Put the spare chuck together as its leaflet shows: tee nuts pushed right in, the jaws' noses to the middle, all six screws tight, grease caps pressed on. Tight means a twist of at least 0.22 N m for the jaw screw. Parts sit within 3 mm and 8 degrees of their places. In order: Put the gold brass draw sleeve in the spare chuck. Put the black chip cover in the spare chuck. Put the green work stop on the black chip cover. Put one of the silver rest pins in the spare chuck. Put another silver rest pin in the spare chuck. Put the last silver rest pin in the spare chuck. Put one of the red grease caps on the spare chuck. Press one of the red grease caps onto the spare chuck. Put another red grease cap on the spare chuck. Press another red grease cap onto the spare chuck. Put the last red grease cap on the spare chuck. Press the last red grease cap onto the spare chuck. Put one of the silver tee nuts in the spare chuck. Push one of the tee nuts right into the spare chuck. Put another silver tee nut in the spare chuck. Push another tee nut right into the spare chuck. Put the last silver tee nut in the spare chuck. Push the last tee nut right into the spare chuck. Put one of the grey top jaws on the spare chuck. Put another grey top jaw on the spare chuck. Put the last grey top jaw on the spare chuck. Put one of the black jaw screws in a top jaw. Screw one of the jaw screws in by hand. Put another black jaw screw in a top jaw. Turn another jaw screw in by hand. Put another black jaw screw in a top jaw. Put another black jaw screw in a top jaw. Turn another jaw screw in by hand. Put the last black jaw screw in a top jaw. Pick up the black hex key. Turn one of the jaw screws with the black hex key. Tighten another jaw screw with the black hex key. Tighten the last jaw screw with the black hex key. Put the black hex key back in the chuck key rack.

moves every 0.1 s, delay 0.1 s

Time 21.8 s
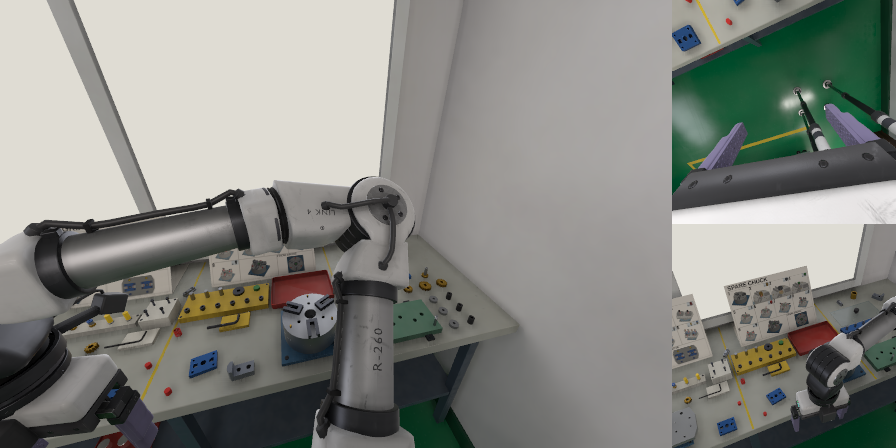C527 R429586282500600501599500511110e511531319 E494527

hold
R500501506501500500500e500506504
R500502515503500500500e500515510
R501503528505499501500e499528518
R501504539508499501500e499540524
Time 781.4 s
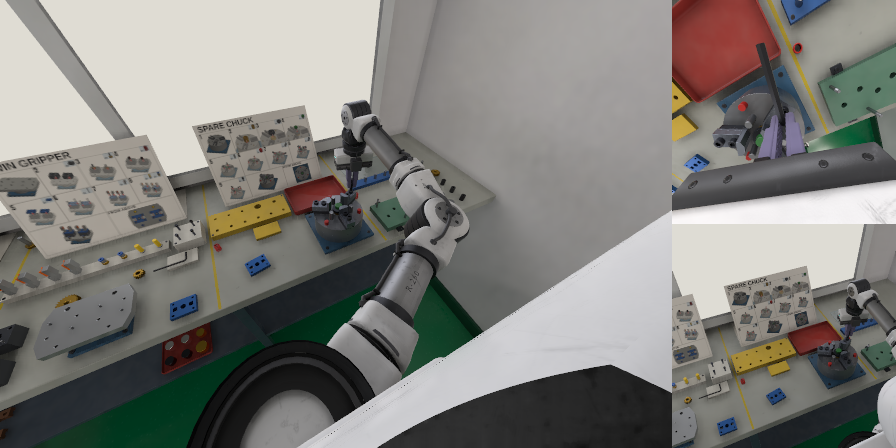C549 R513622404499600500589501546007e546579321 E474549

R500501500500448500500
R500500500500448500500
R499500500500449500500e501497500
R500500500501449500500
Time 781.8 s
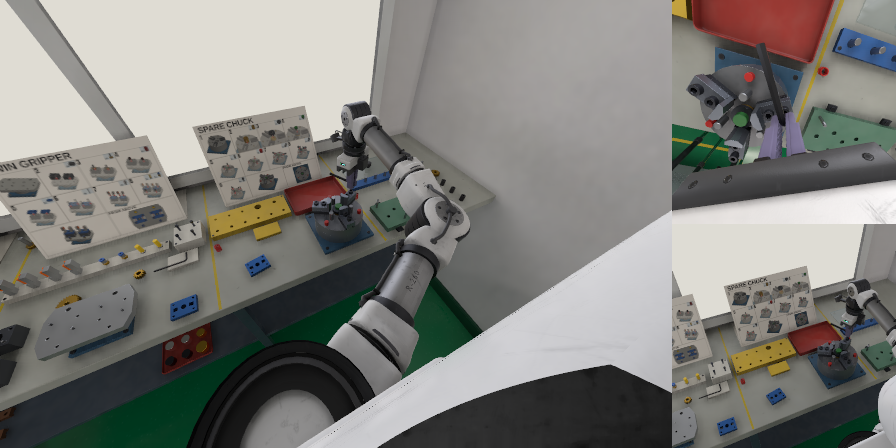C549 R513621404499600500543501590007e546578321 E474549

R501499500501449500500e501496499
R500499500500448500500
R500500500500448500500
R500502500500449500500e500498500
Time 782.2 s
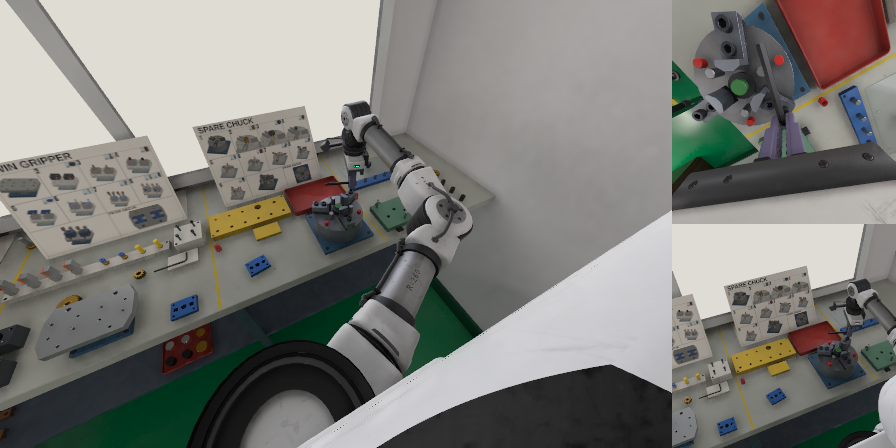C549 R513622404499600500469500595007e547578321 E474549

R500500501500449500500
R500499500500449500500
R500500500500450500500e500498500
R500500500500459500500
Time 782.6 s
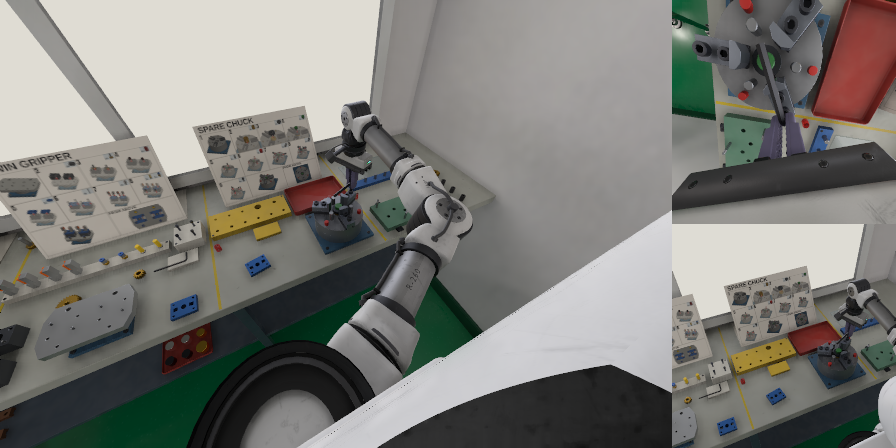C549 R513622403500600499413500550007e547577321 E474549

R500500500500470500500
R500499500500484500500
R500500500500494500500
hold
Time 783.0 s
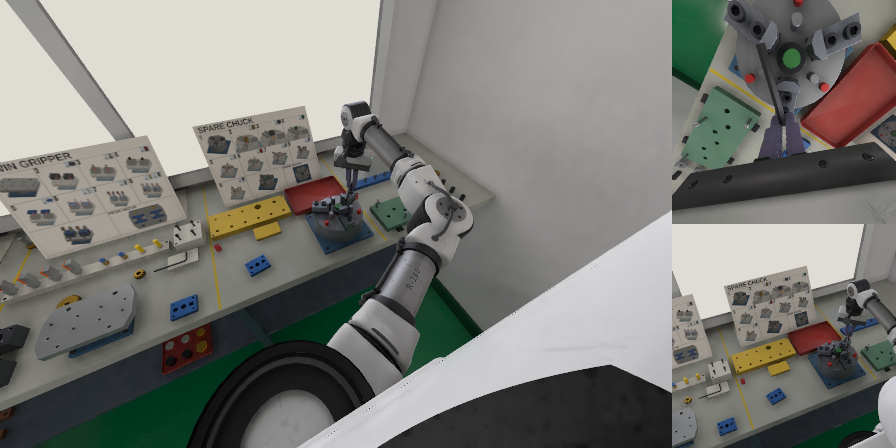C549 R513622403500600499403500524007e547576321 E474549

hold
R500501500500498500500
R499502500500496500500
R499503500
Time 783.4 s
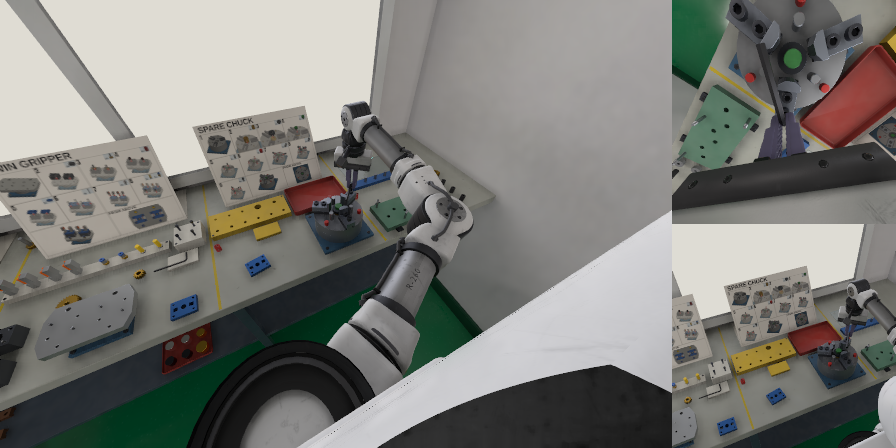C549 R513622403500600499402500521007e547577321 E474549

R500503500
R500502500500503500500
R500502500500506500500
R500502500500507500500
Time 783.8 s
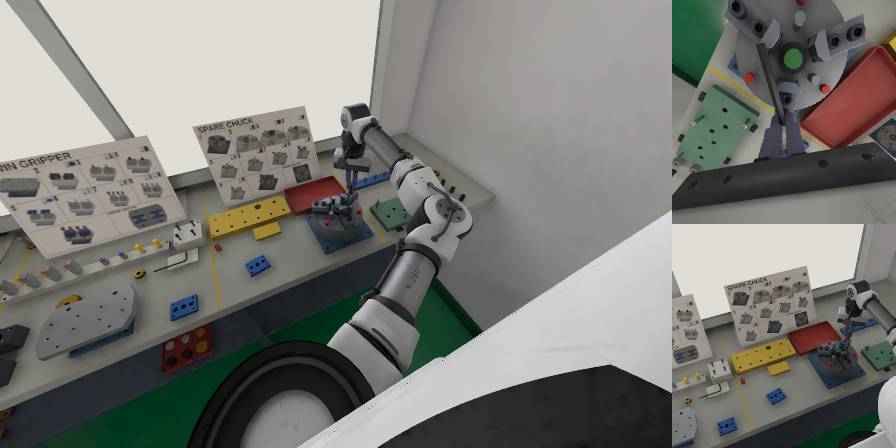C549 R513623403500600499403500525007e547577321 E474549

R500502500500507500500
hold
hold
hold
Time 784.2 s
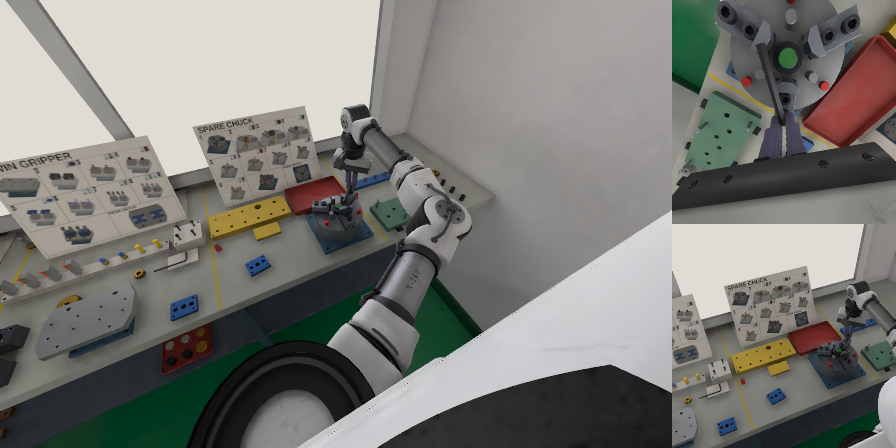C549 R513624403500600499405500530007e547578321 E474549

R500501500
R500502500
R500502500
hold
hold
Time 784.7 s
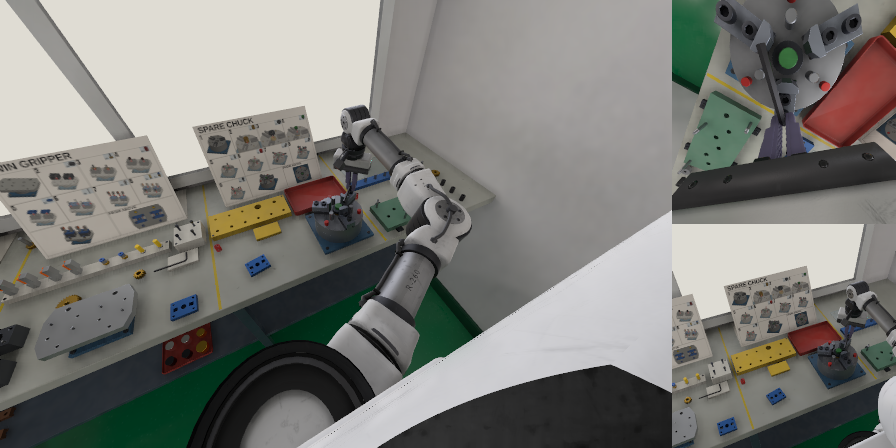C549 R513624403500600499405500530007e547578321 E474549

hold
R500500500500510500500e501497500
R500500500500521500500
R500500500500533500500
R500500500500542500500e500501500
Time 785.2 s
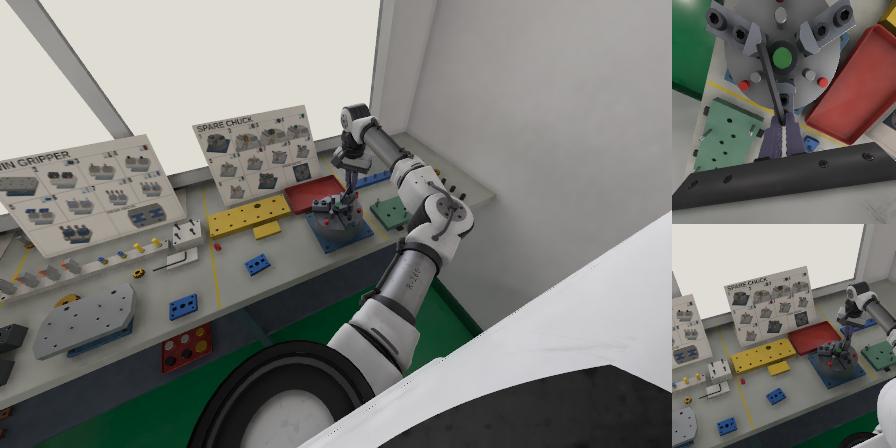C549 R513623403500600499413500549007e547577321 E474549

R500500500500547500500
R500500500500548500500
R500500500500548500500e499501500
R500500500500548500500
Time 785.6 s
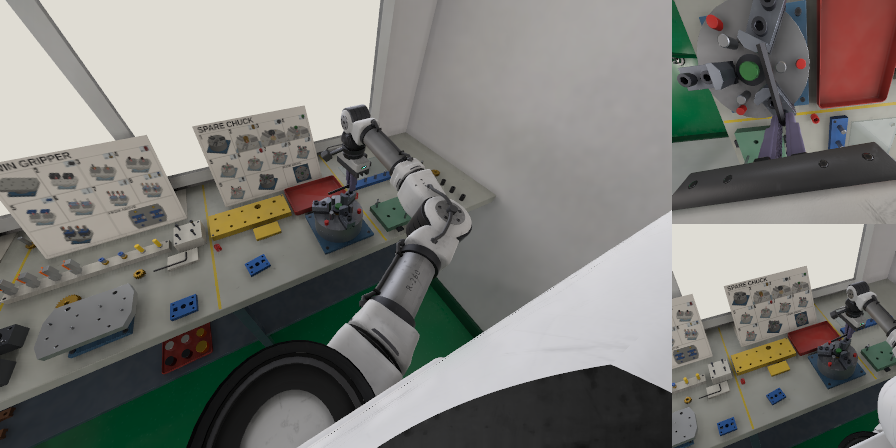C549 R513624404499600500462500593007e547579321 E474549

R500500500500548500500
R500500500499548500500e499501501
R500500500499548500500
R500500500500546500500
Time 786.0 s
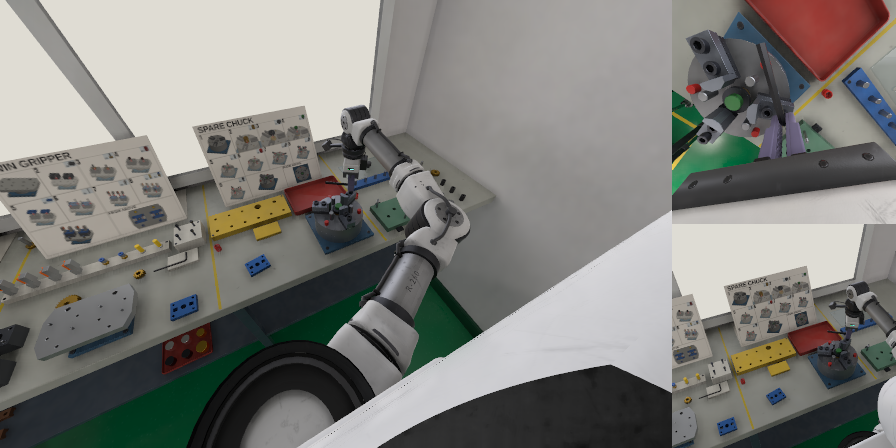C549 R512622404499600500531500595007e546577321 E474549

R500500500500538500500
R500499500500528500500
R500499500500515500500e500498499
R500499499500505500500
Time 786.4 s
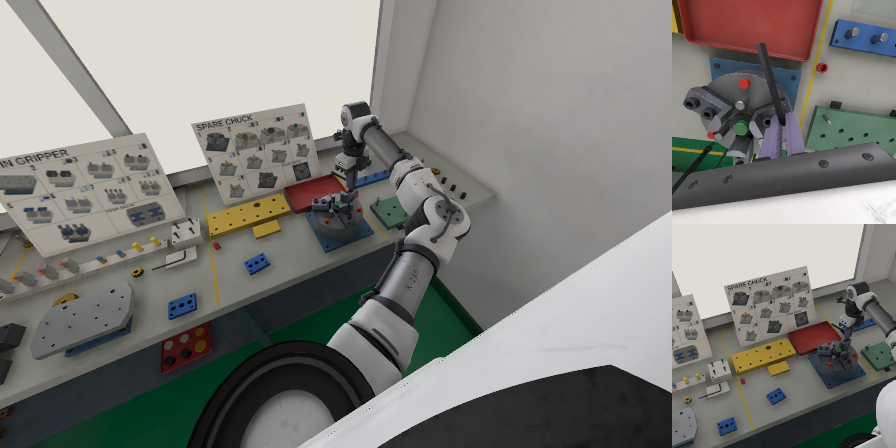C549 R513622405499600500573500569007e546578321 E474549

hold
R500502500
hold
R500501500500502500500
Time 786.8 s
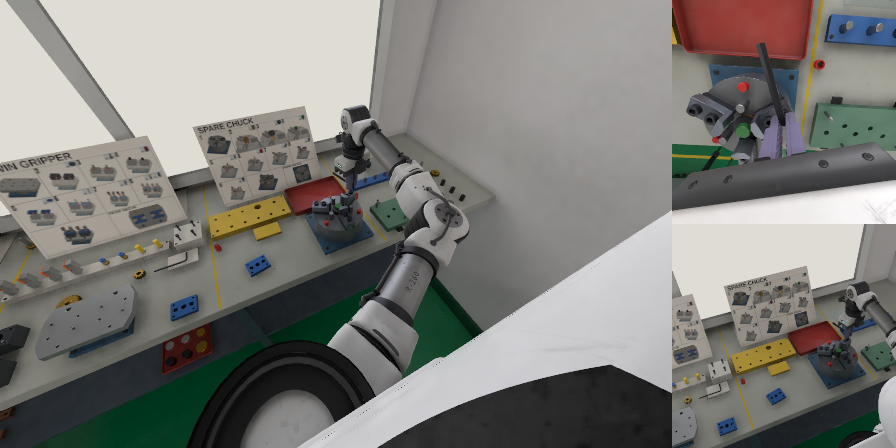C549 R513624405499600500574500568007e546580321 E474549

R500500499500509500500
R500500499500518500500
R500500499500529500500
R500500499500538500500e500501500
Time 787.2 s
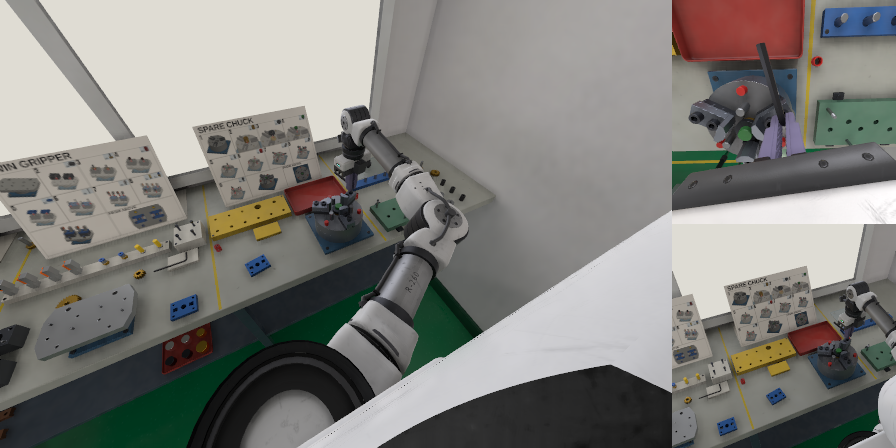C549 R513624405499600501585500553007e546581321 E474549

R500500499499543500500
R500500499499544501500
R500500499499543501500e499502500
R500500499500543500500
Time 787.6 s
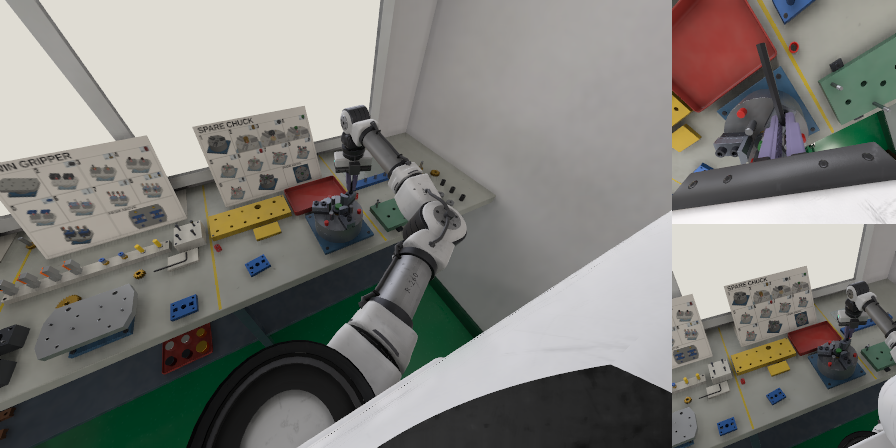C549 R513624405500600501600500495007e546582321 E474549

R500500499500544500500
R500500499500542500500e499502500
R500500499499535500500
R499500499499526500500
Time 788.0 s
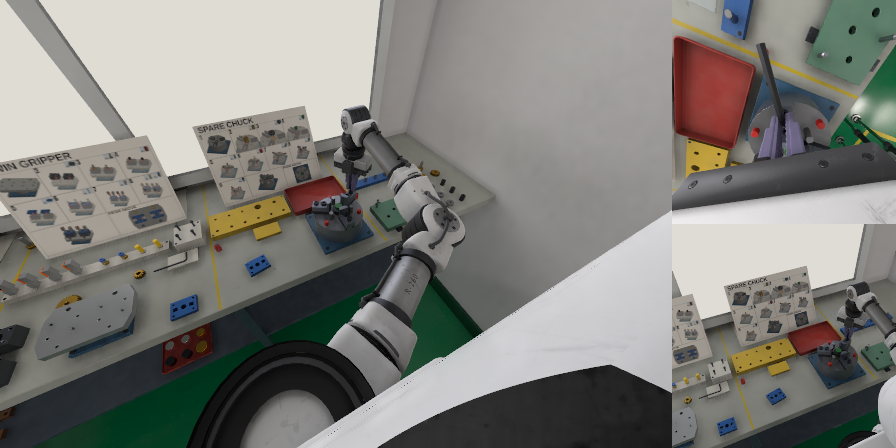C549 R514624404501600501576500435007e546583321 E474549

R499500500500515500500
hold
R500500500500501501500
hold
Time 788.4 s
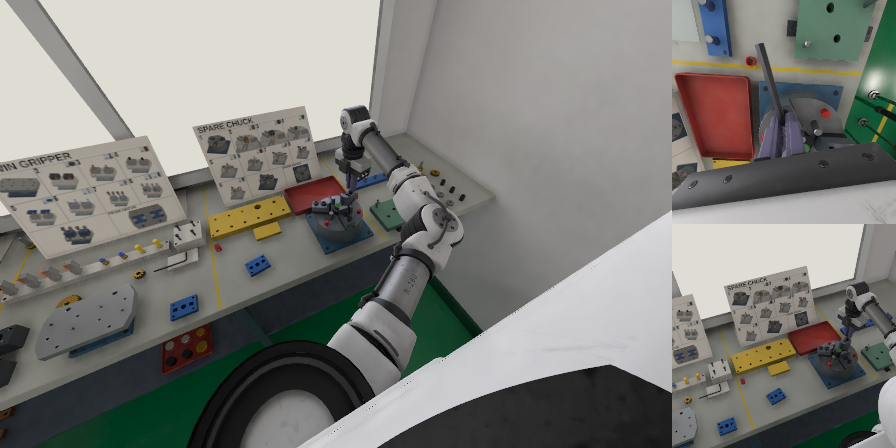C549 R514624404501600501568500426007e545583322 E474549

hold
R499500500500509500500
R499500499500519500500
R499500499500530500500e500501500
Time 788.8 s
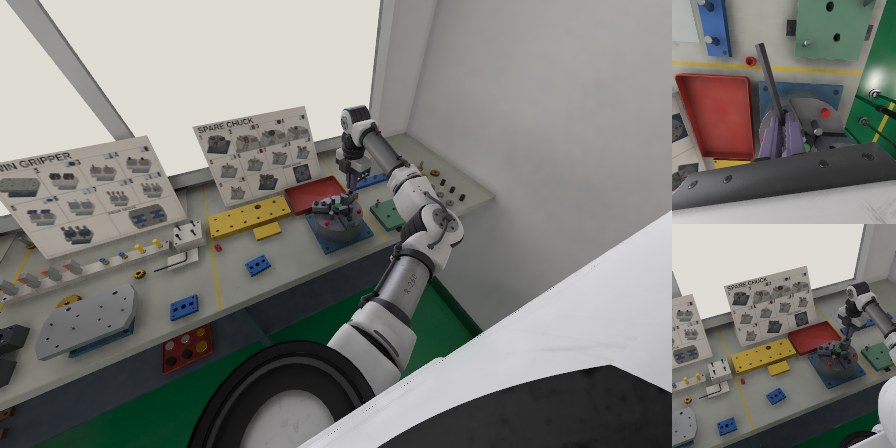C549 R514624404501600501561500421007e545584322 E474549

R500500499500537501500
R500500500500542501500
R500500500500543500500e499503500
R500500500500543500500
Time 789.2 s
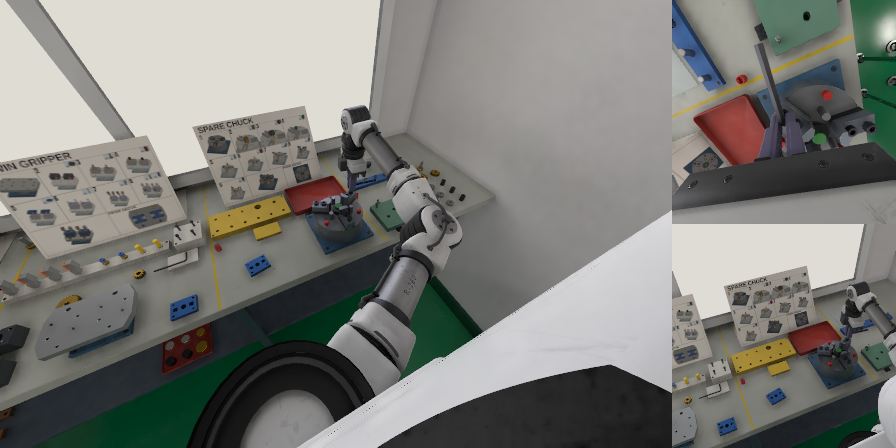C549 R514624404501600500513500401007e545585322 E474549

R499500500500541500500
R499500500501535500500
R500500500501526500500e501502499
R500500500501515501500
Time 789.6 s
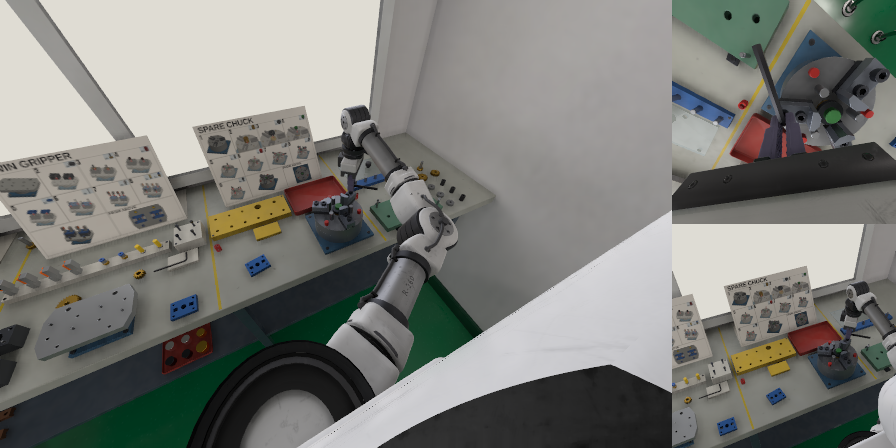C549 R514624404501600499461500408008e544587322 E474549

hold
hold
R500500500501507500500
R500500500501514500500
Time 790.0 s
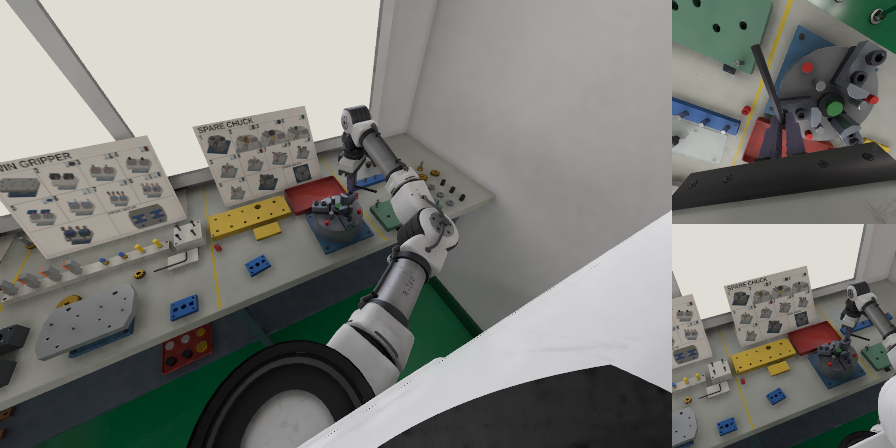C549 R514624404500600499454500411008e545587322 E474549

R500500500501517500500
R500500500501516500500
R500500500501512500500
R500500500500508500500
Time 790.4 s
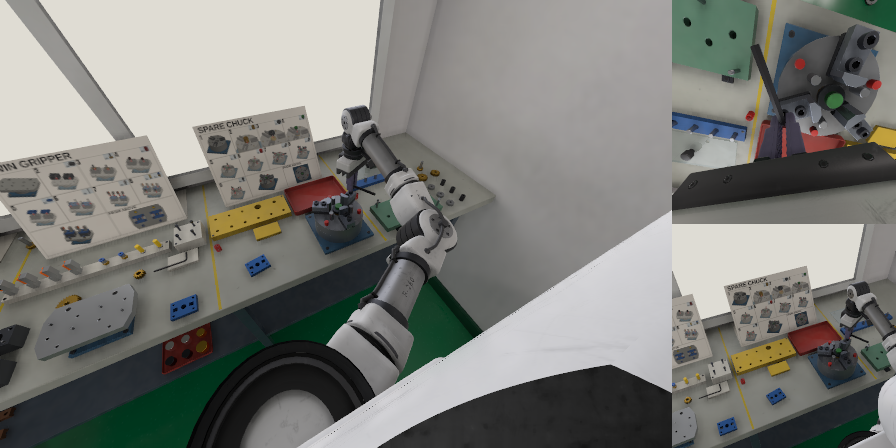C549 R514624403500600499436500423008e544588322 E474549

R500500500500505500500
hold
hold
R500500500501497499500
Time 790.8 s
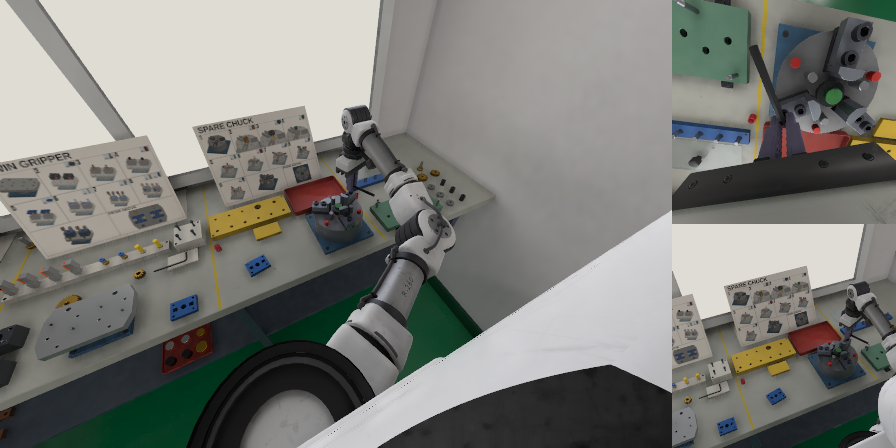C549 R514624403500600499433499426008e544588322 E474549

R500500500501492499500e503496499
R500500500501489500500
R500500500501489500500
R500500501500493500500
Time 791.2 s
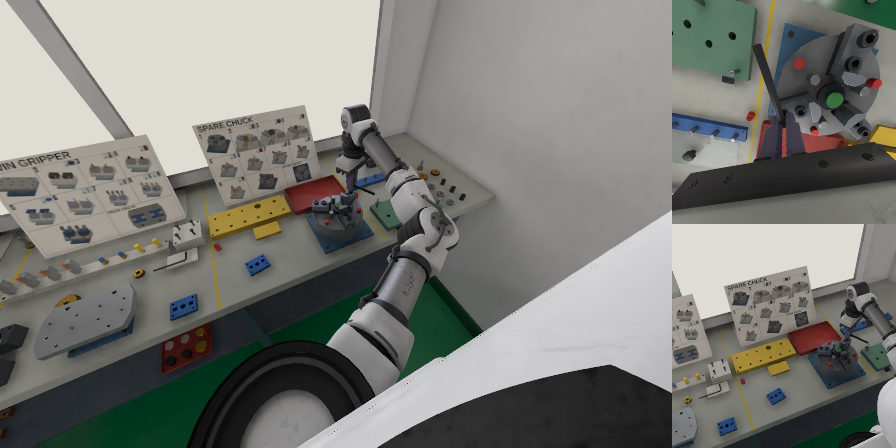C549 R514623403501600500444500417007e545586322 E474549

hold
hold
R500498500
R500495500
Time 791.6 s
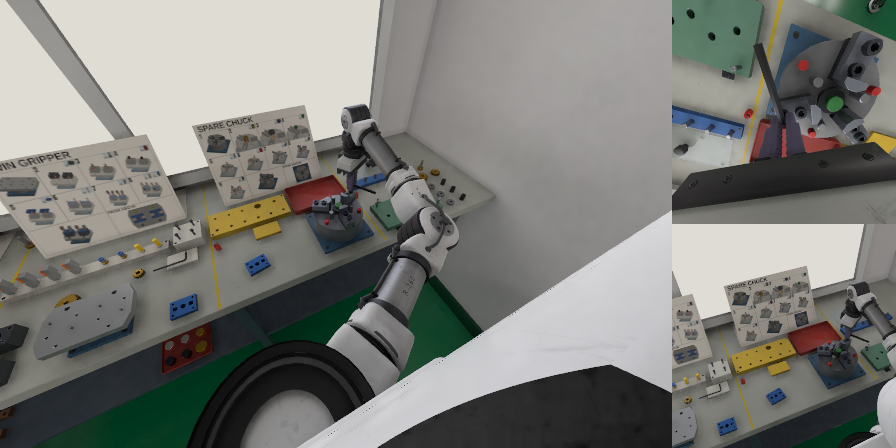C549 R514624404501600499445500416007e545586322 E474549

R500492500
R499490500500499500500
R499489500500494500500
R500489500500488500500e502485500
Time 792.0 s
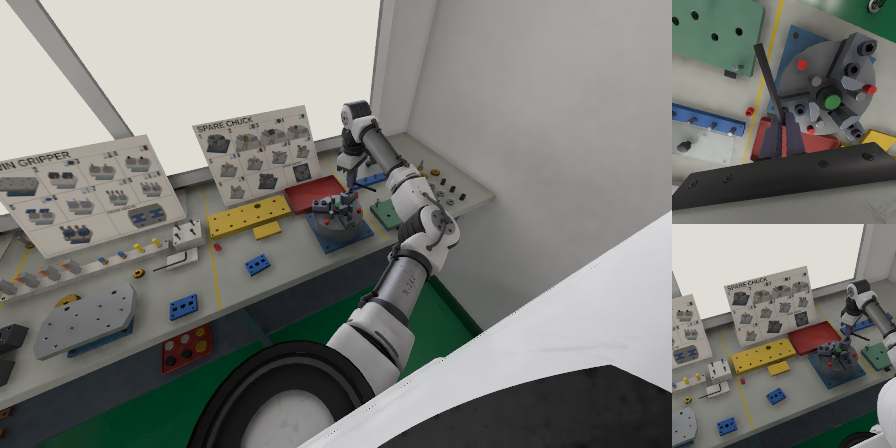C549 R514620403501600500447500415007e544584322 E474549

R500491497500483500500e506482497
R500493492500481500500e510482494
R499497486500480500500e514487490
R499499480500480500500
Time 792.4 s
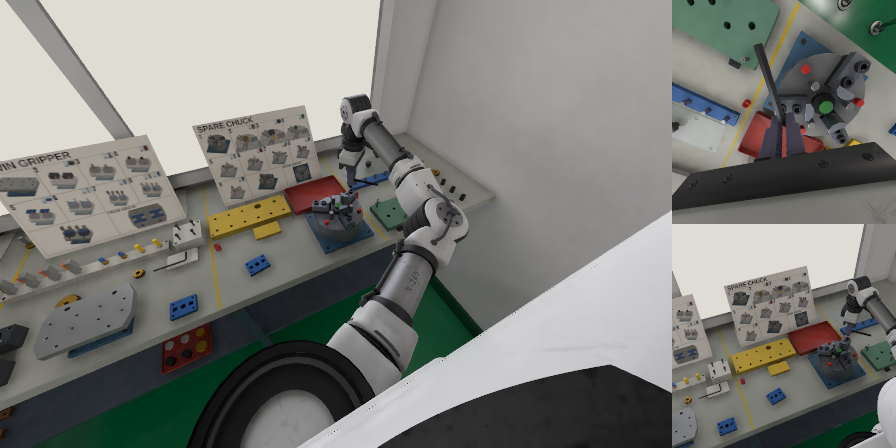C549 R514616402501600500469500405007e548576320 E474549

R498498475500480500500e519490483
R498500471499481500500e521489481
R498500468499481500500
R497499468499480501500
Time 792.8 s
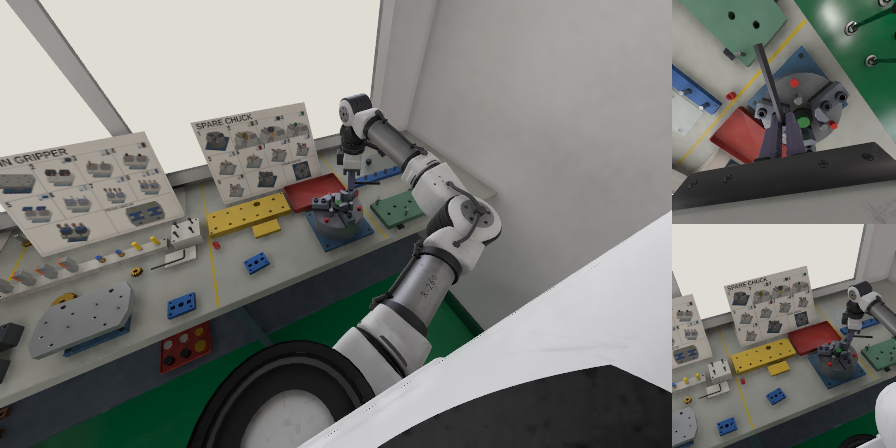C549 R513615391501600501498501400007e557573312 E474549

R497501468499480501500e517499481
R497499470500480500500e516487481
R498499473500480500500
R499499477499480500500e511495486
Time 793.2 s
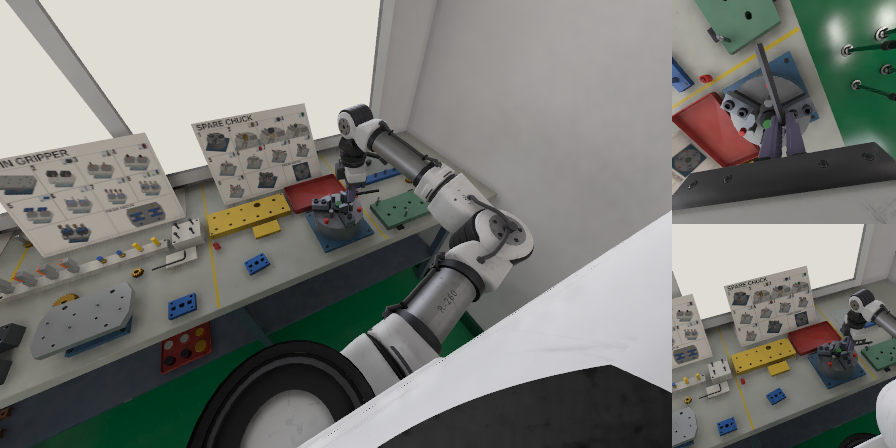C549 R511616378501600501527501404007e563572304 E474549

R499504483499480500500
R499504490500480500500
R499505495500480500500
R500504499500480500500
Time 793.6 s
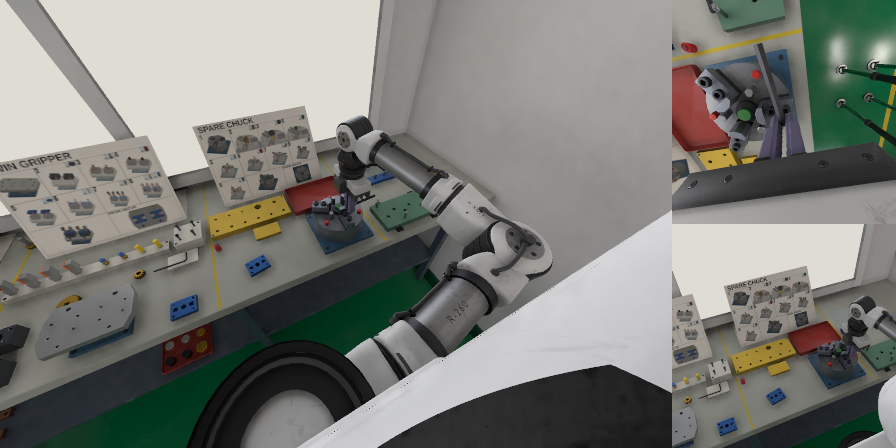C549 R511619372500600501554501416007e566574301 E474549

R500503500499479500500e500500500
R500502500500476500500
R500500500500466500500
R500500500500457500500e500500500
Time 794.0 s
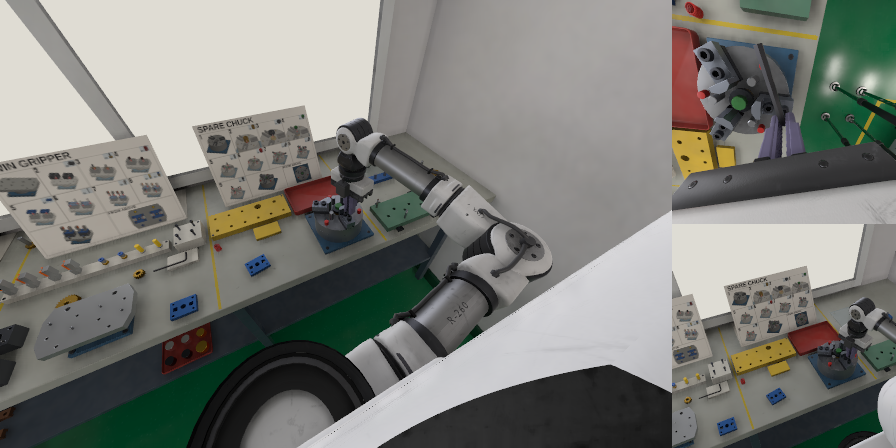C549 R511619372500600501579500439007e566575301 E474549

R500500500500452500500
R500500500500451500500
R500500500500451500500e500501501
R500500500500452500500
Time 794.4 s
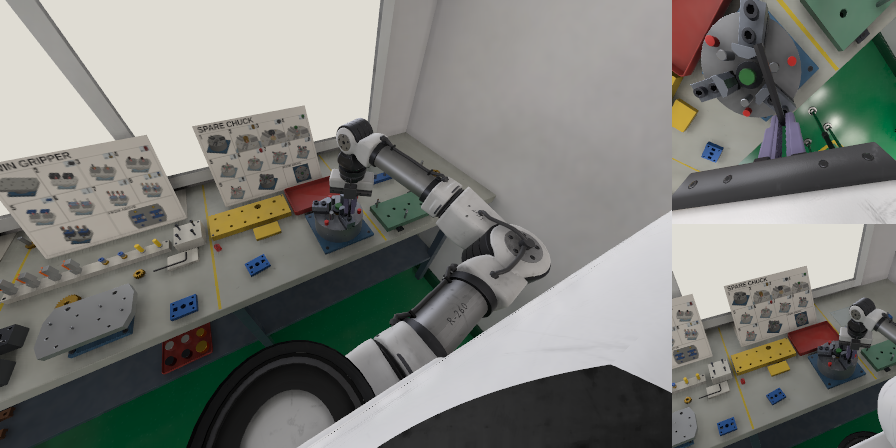C549 R510620372499600500599501512007e565576301 E474549

R500500500500452500500
R500500500500451500500e500500500
R500499500500451500500
R500499500500451500500
